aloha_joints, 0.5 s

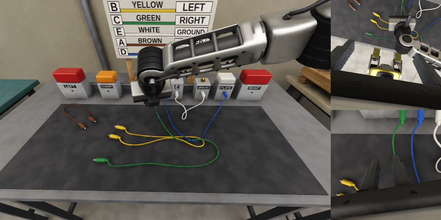R joints 107 8 -108 96 -106 66 81, 493 51 82, 49 11 -87, 22 -97 0, 24. L joints 146 9 -118 50 -38 115 -142, 431 107 430, 0 0 -100, 0 -100 0, 110. Torso joints 350. Base. Head 0 43. Camera 123 0 387, 73 0 -68, 0 -100 0
[2.553, 0.166, -2.064, 0.871, -0.656, 2.003, -2.477, 1.00, 1.859, 0.139, -1.889, 1.669, -1.846, 1.143, 1.414, 0.21, 0.350, 0.000, 0.000, 0.000, 0.001, 0.749]

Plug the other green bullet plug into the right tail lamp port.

[2.553, 0.166, -2.064, 0.870, -0.657, 2.003, -2.477, 1.00, 1.845, 0.140, -1.857, 1.809, -1.871, 1.053, 1.247, 0.24, 0.350, 0.000, 0.000, 0.000, 0.001, 0.749]
